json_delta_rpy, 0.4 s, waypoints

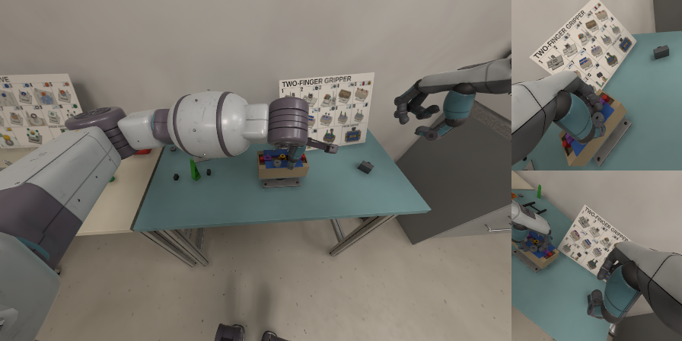R 614 -297 300, 0 0 -100, 90 43 0, 13, tips 24 34 133, 26 82 135, 9 54 93. L 616 -37 133, 2 0 -100, -99 17 -2, 27, tips 21 -34 153, 34 -82 155, 9 -82 154. Base. Head 11 51. Camera 202 14 560, 62 12 -77, 18 -98 0

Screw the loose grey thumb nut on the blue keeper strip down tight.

{"right": {"position": {"x": 0.1, "y": 0.0, "z": -0.1}, "grip": 0.12, "thumb": {"thumb_x": 0.1, "thumb_y": 0.0, "thumb_z": 0.0}, "index": {"index_x": -0.5, "index_y": 0.6, "index_z": 0.4}, "middle": {"middle_x": 0.0, "middle_y": 0.0, "middle_z": 0.1}}, "left": {"position": {"x": -0.1, "y": 0.0, "z": -0.5}, "rotation": {"roll": 0.0, "pitch": 0.0, "yaw": -2.9}, "grip": 0.16, "thumb": {"thumb_x": 0.0, "thumb_y": -2.7, "thumb_z": 0.5}, "index": {"index_x": 0.0, "index_y": 6.2, "index_z": 0.0}, "middle": {"middle_x": 0.0, "middle_y": 4.0, "middle_z": 0.0}}, "base": {"forward": 0.0, "left": -0.1, "turn_left": 0.0}}
